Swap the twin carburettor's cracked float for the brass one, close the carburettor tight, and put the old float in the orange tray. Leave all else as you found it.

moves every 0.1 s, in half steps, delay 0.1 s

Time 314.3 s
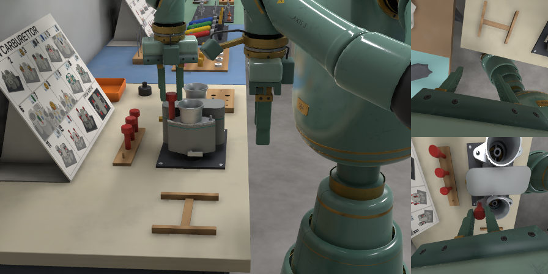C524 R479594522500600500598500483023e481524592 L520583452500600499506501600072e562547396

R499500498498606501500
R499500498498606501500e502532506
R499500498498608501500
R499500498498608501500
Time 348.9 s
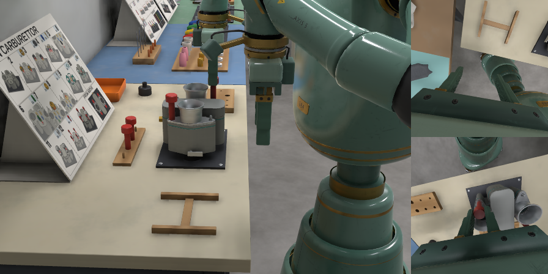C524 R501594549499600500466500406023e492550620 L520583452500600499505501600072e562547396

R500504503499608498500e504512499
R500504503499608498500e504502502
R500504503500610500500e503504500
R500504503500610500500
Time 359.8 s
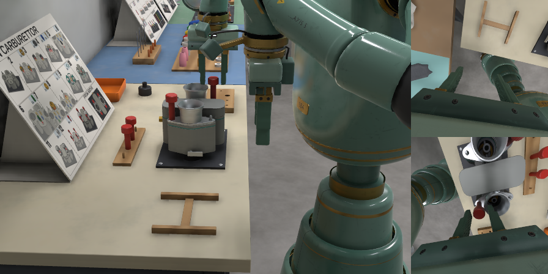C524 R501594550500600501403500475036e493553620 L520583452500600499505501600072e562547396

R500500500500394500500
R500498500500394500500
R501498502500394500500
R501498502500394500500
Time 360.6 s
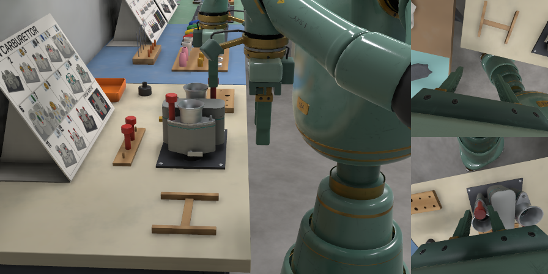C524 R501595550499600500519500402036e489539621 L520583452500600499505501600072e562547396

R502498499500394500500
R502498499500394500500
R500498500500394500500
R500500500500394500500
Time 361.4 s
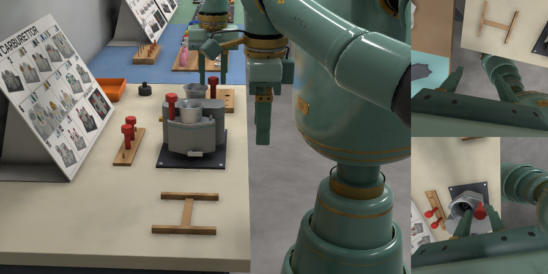C524 R501594550500600500597501523036e488526620 L520583452500600499505501600072e562547396

R500498500502394499500
R501500502500394500500
R503500500499394498500
R503498500500394500500
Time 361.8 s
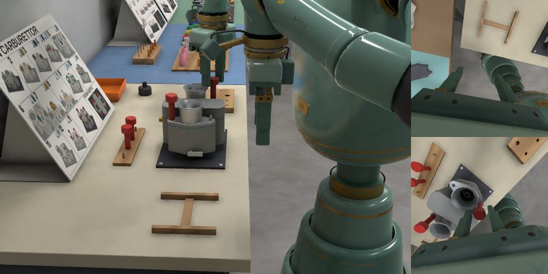C524 R501594550500600500551500586036e488521618 L520583452500600499505501600072e562547396

R500498500500394500500
R500498500500394500500
R500500500500394500500
R501500502500394500500
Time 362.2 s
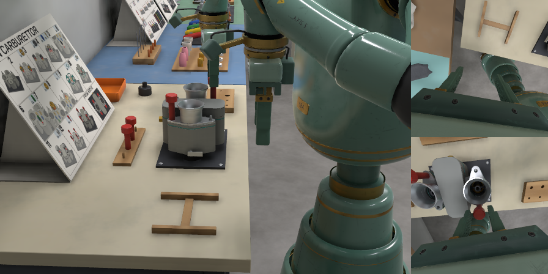C524 R501594550500600500473500596036e488515617 L520583452500600499505501600072e562547396

R501498502500394500500
R500498500500394500500
R500500500500406500500
R500500500501428502500
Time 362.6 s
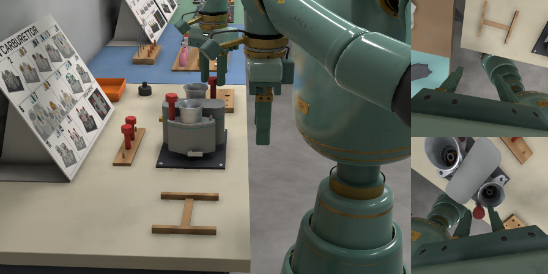C524 R501594550500600500414500550036e488510615 L520583452500600499505501600072e562547396

R501498502501454502500
R501498502500480500500
hold
hold
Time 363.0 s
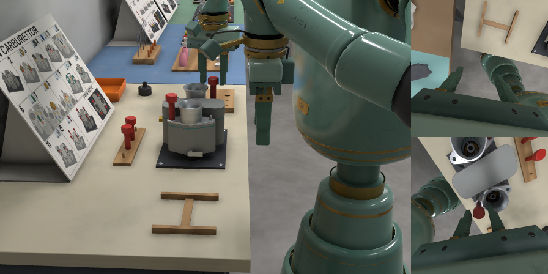C524 R501594550500600500405500531036e488509614 L520583452500600499505501600072e562547396

R500500500500500500493
hold
R500500500500500500493
hold
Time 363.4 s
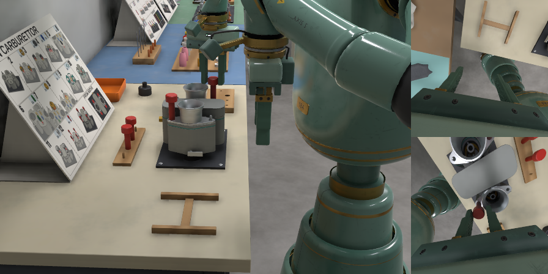C524 R501594550500600500405500531024e488509614 L520583452500600499505501600072e562547396

R498498501500502500493
hold
hold
hold
R497498500500522500500
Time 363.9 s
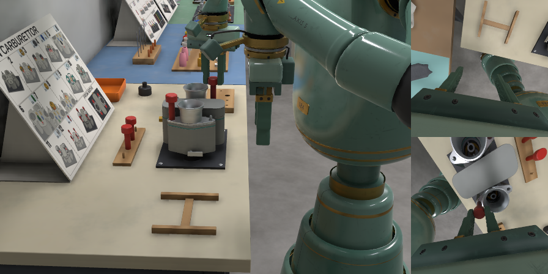C524 R501594550500600500405500531023e488509614 L520583452500600499505501600072e562547396

R497498500500548500500
R497498500500576500500
R496498501500596500500
R496498501500606500500
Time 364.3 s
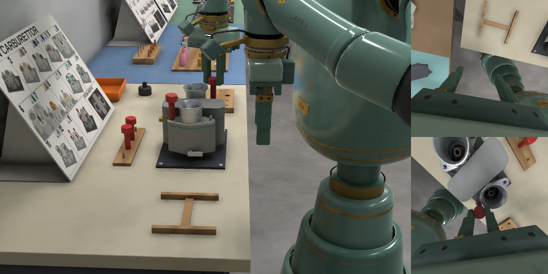C524 R501594550500600500426500568023e488512616 L520583452500600499505501600072e562547396

R496498501500608500500
R496498501500608500500
R497498502501610502500
R497498502501610502500
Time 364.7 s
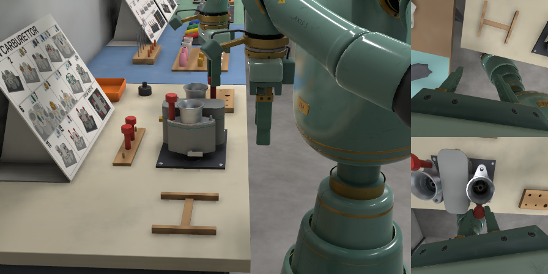C524 R502594550501600500497500600023e488518617 L520583452500600499505501600072e562547396

R495498504500608500500
R495498504500608500500
R496498505501610502500
R496498505501608502500
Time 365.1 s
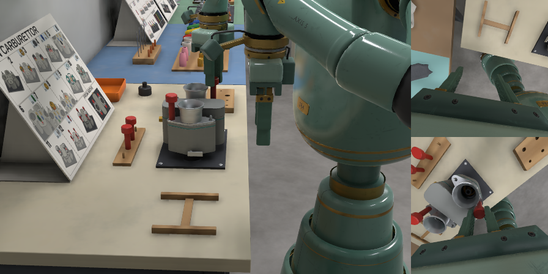C524 R502594549501600499570500571023e488524619 L520583452500600499505500600072e562547396

R496498505501608502500
R496498505501608502500
R498500504500610500500e502520503
R498500504500610500500
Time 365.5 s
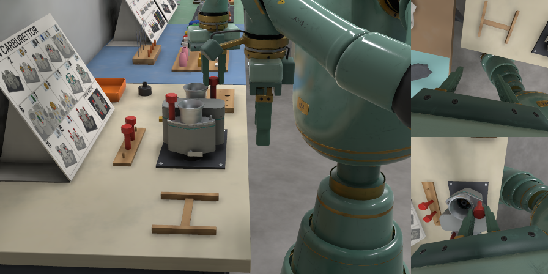C524 R501594549500600499600500499023e488529620 L520583452500600499505500600072e562547396

R499500506502608499500
R499500506502608499500
R499498506500608500500
R501498504500608500500
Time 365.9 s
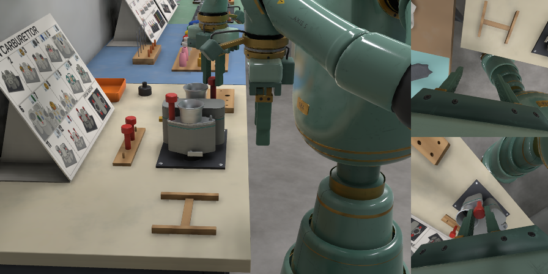C524 R501594549500600499568500427023e489535621 L520583452500600499506500600072e562547396

R501498504502608499500
R501498504502608499500
R500498503500610500500
R500498503500610500500
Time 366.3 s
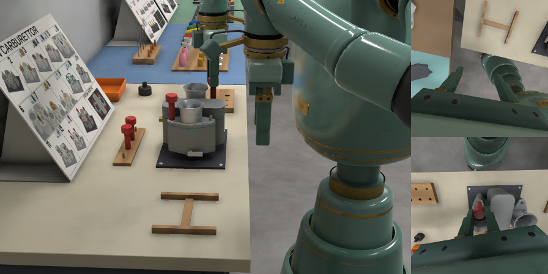C524 R501595549500600500484500401023e490542621 L520583452500600499506501600072e562547396

R500498503500608500500
R501498502500606500500
R501500502500606500500
R500500500500606500500
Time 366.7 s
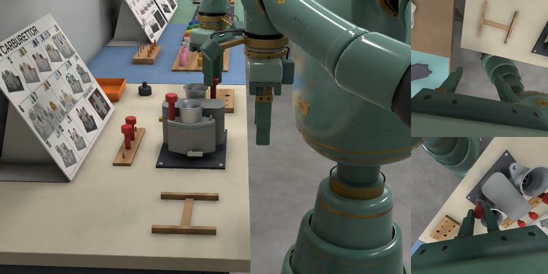C524 R501595550500600501417500444023e491549621 L520583452500600499506501600072e562547396

R500500500500608500500
R500500500498606501500
R498500501498602501500
R498500501498584501500
